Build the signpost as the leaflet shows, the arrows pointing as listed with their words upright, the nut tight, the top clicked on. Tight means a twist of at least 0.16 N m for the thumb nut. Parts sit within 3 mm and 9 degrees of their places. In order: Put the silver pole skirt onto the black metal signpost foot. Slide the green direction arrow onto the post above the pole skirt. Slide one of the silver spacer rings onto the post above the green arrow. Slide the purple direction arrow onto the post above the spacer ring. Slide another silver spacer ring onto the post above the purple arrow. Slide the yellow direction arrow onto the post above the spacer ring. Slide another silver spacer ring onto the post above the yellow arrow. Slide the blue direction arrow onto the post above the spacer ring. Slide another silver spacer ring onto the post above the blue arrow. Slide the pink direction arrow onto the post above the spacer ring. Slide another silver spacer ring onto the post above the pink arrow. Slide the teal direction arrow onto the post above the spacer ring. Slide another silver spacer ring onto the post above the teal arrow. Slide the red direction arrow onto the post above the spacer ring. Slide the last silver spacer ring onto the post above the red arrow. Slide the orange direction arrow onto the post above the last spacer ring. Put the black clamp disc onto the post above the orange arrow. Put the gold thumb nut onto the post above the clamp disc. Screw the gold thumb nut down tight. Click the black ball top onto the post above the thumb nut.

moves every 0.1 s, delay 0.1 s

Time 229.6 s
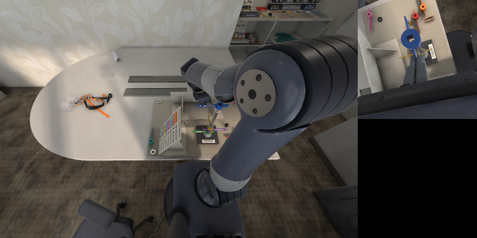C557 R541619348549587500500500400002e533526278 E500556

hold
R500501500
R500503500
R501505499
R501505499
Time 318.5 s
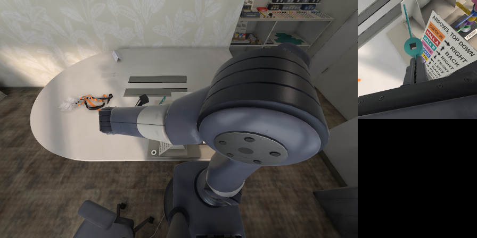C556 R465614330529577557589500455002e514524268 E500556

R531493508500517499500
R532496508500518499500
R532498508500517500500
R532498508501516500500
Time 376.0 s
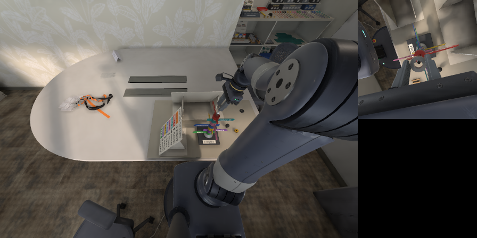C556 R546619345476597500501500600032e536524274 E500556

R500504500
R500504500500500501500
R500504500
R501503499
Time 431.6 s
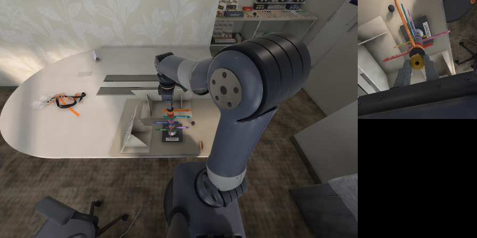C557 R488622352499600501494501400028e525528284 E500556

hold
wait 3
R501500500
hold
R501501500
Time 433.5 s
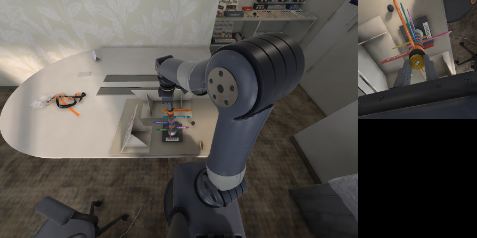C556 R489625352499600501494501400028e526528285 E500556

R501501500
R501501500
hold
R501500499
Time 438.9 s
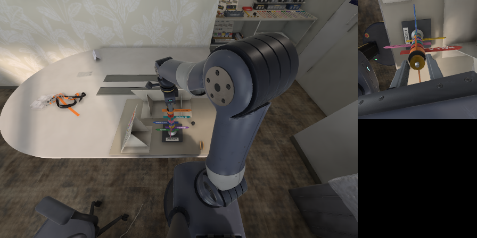C557 R488627352501600500467500594037e524529286 E500556

R501499500500453501500
R501500499500452500500
R500500499500452500500
R500500500500453500500
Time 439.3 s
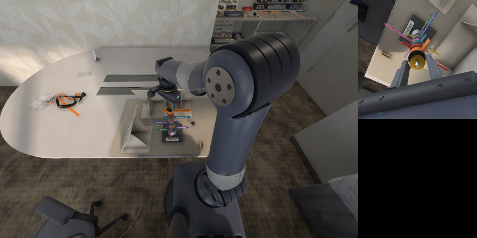C557 R488627352500600500413500550037e524529286 E500556

R501499500500452500500
R501499500500453500500
R501499499500452500500
R501500499500452500500
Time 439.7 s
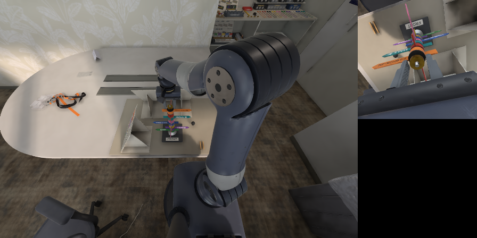C557 R488627352500600500402500481037e524529286 E500556

R501500500500452500500
R501500500500452500500
R501499499500452500500
R501499499500452500500
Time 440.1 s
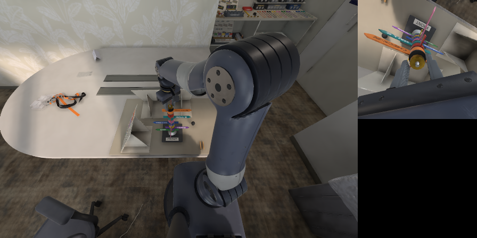C557 R488627352500600500439500421037e524529286 E500556

R501500499500452500500
R501500500500455500500
R501499500500472500500
hold
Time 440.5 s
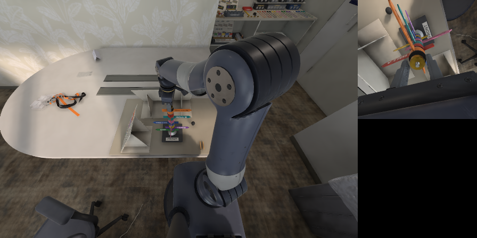C557 R488627352500600500495500400037e524529286 E500556

R501500499500499500500
hold
R501499499500500500497
R501499500
R501499500500500500497
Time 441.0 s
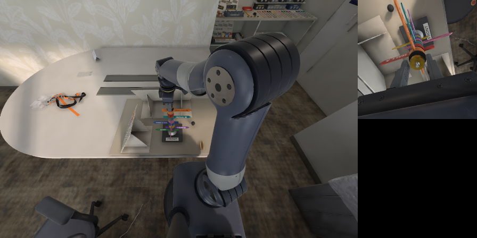C557 R488627352500600500496500400034e524529286 E500556

R501500500500500500497
hold
R500500499500500500497
hold
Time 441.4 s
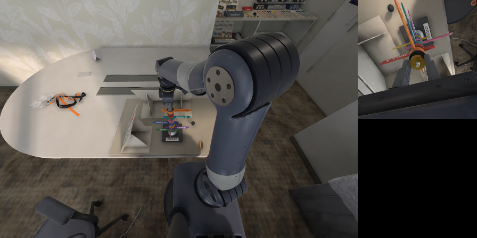C557 R488627352500600500496500400028e524529286 E500556

R501499500500500501497
hold
R501499500501500500497
R501499500501500500497
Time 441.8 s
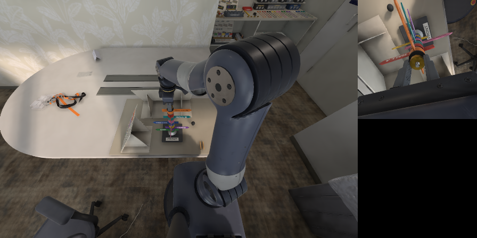C557 R488627352499600500496500400028e524529286 E500556

R501499500500500500497
R501499500500500500497
R501499500500500500497
hold
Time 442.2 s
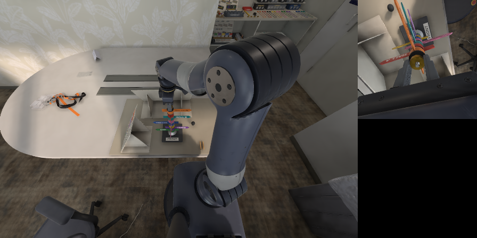C557 R488627352500600500496500400028e524529286 E500556

R501499500500500500497
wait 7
R501499499500504500500
R501499499500510500500
R501499499500514500500
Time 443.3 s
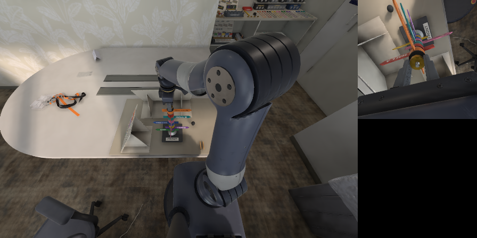C557 R488627352500600500489500401028e524529286 E500556

R501499499500515500500
R501499500500516500500
R501499500500516500497
R501499499500515500500
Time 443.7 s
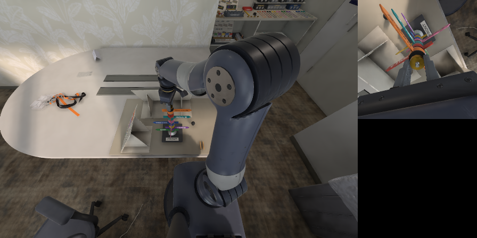C556 R490626352500600500466500406028e525528286 E500556

R501499499500515501500
R501499499500515501500
R501499499500516500500
R501499499500515500497
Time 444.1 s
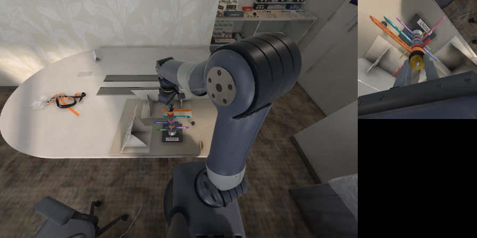C556 R490626352500600500446500416028e526528286 E500556

R501499499500515500500
R501499499500515500497
R501499499500516500500
R501499499500515500500
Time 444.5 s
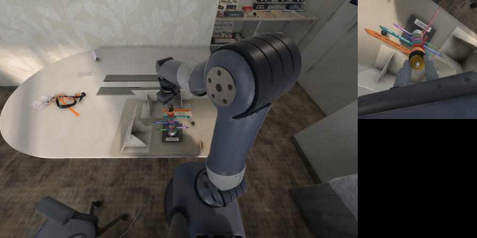C556 R490626352500600500427500431027e526528286 E500556

R501499499500515500500
R501499499500515500500
R501499499500516500497
R501499499500512500500
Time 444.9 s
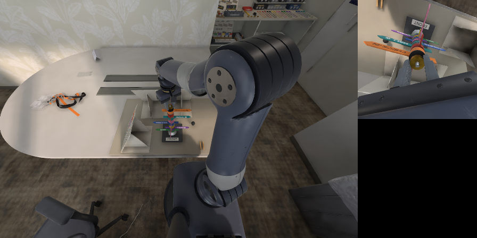C556 R490626352500600501414500450027e526528286 E500556

hold
hold
R501499499500503500500
R501499499499516500500
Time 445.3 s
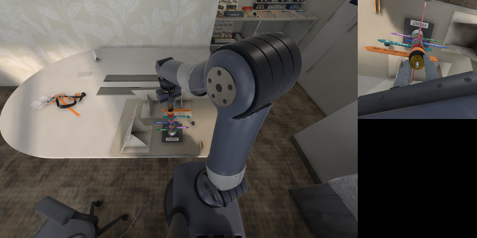C556 R490626352500600501411500455027e526528286 E500556

R501500499499531500500
R500500499500538500497
R500500499500538500497
R501499500500538501500
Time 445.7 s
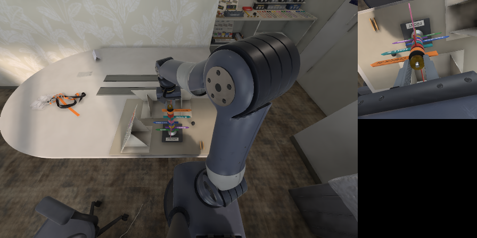C557 R488627352500600500400500504027e524529286 E500556

R501499500500539501497
R501499500500538500500
R501499500500538500500
R501499500500538500500
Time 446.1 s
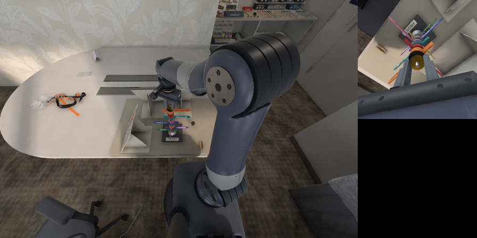C557 R488627352500600500419500558027e524529286 E500556

R501499500500539500500
R501499500500539500500
R501499499500538500500
R501499499500539500497
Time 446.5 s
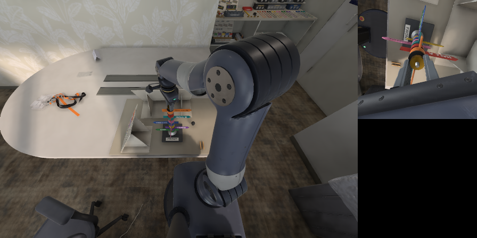C557 R488627352500600500464500593027e524529286 E500556

R501499499500539500500
R501499500500539500500
R501499500500539500500
R501499500500538501500
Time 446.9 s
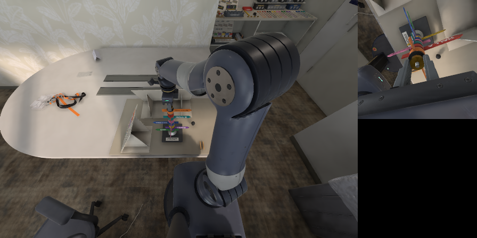C557 R488627352500600500523500597027e524529286 E500556

R501499499500535501500
R501499499500522500500
hold
hold
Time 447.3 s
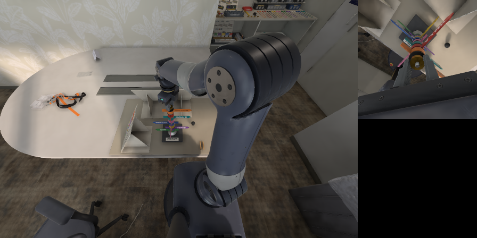C556 R490626352500600500554500584027e526528286 E500556

hold
R501499499500500500516
hold
hold
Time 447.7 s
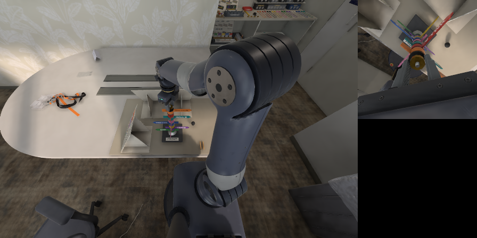C556 R490626352500600500554500584041e526528286 E500556

R501500500
hold
hold
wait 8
R501499499500493500500
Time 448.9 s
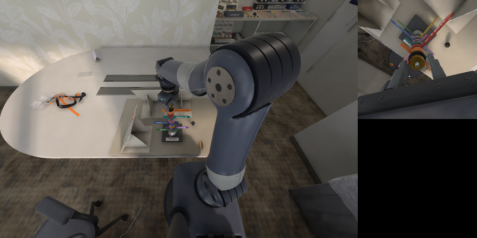C557 R488627352500600500554500584043e524529286 E500556

R501499499500481500500
R501500499500472500500
R501500500500469500500
R500499500500469500500
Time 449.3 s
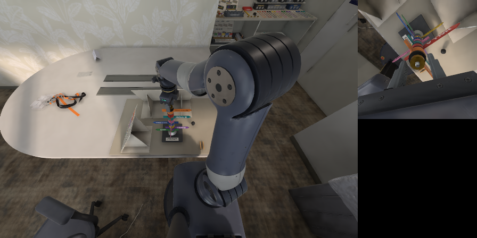C557 R488627352500600500520500598043e524529286 E500556

R500499500500469500500
R501500499500470500500
R501500499500470500500
R501499500500469501500
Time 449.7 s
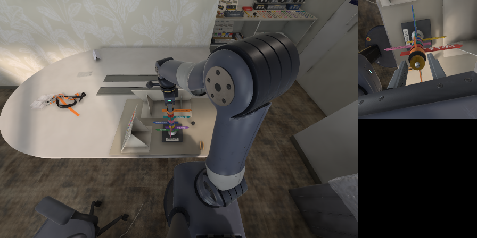C557 R488627352500600500474500597043e524529286 E500556

R501499500500469501500
R502499500501469500500
R501500499501469500500
R501500499500470500500
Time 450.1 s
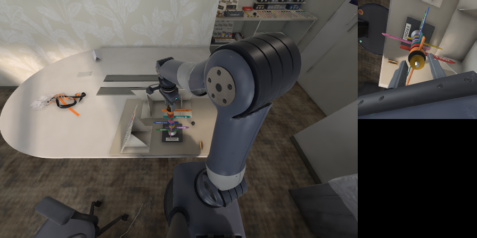C556 R490626352499600501433499574043e526528286 E500556

R501499499500470500500
R501499500500470500500
R501499500500469500500
R501500500500469500500
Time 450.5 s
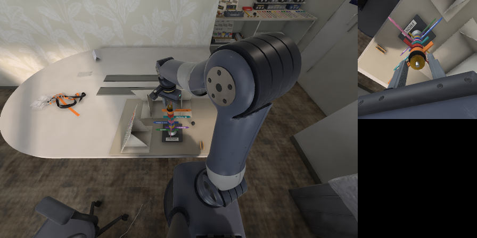C557 R488627352499600500407499536043e524529286 E500556

R501500499500470500500
R501500499500470500500
R501499499500469500500
R501499500500469500500
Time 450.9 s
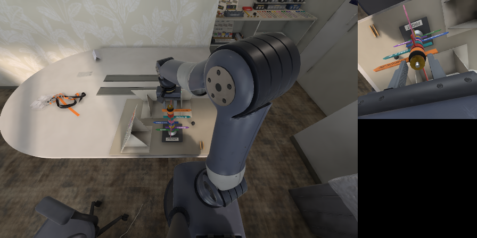C557 R488627352499600500400499491043e524529286 E500556

R501499500501470500500
R501500499501470500500
R500500499500469500500
R500499499500469500500
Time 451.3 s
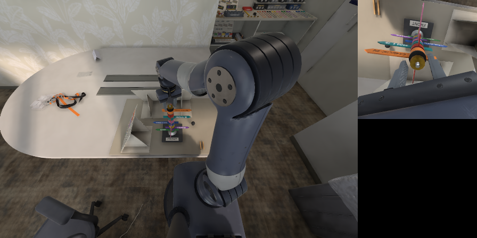C557 R488627352500600500415500448043e524529286 E500556

R501499500500469500500
R501499499500470500500
R501500500500477500500
R501500500500489500500
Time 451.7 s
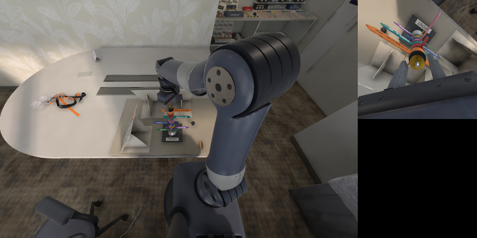C557 R488627352500600500444500417043e524529286 E500556

R501500500500497500500
hold
R501499499
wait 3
R501499500500500500497
hold
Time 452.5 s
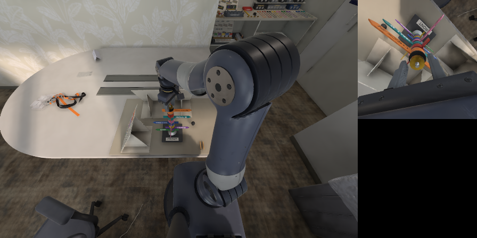C557 R488627352500600500446500416043e524529286 E500556

R501500500500500500497
hold
R501500499500500500497
R501499499
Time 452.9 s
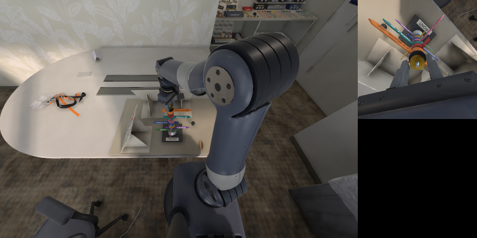C557 R488627352500600500446500416034e524529286 E500556

R501499499501500500497
hold
R501500500500500500497
hold
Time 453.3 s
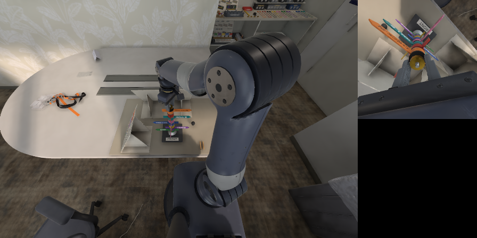C557 R488627352500600500446500416028e524529286 E500556

R501499500500500500497
hold
R501499500500500500497
R501499500500500500497
R501499500500500501497
hold
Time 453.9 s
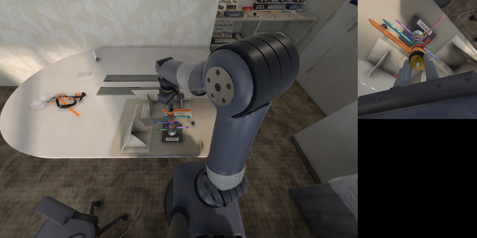C557 R488627352500600500447500415027e524529286 E500556

hold
R501499499
R501499499500500500497
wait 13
R501499499500509500500
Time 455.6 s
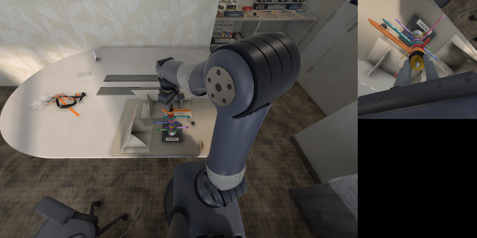C556 R490627352500600500446500416027e526528286 E500556

R501499499500525500500
R501499499500536500500
R501499499500539500500
R501499499500540500500
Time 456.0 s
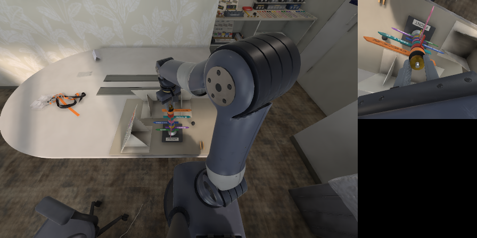C556 R490627352500600500414500449027e526528286 E500556

R501499499500539500500
R501499499500539500500
R501499499500540500500
R501499499500540500500
